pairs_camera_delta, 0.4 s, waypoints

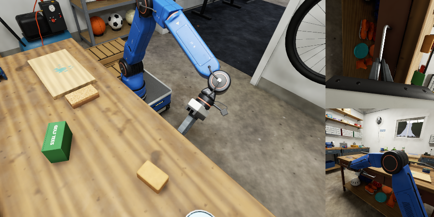R 55 121 744, -59 80 10, -45 -22 -87, 10. Camera 691, 4 -68 -73

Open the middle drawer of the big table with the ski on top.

position x=+122 y=-77 z=+79 rotation rx=-0.2 ry=+0.1 rz=+0.0 grip=-10
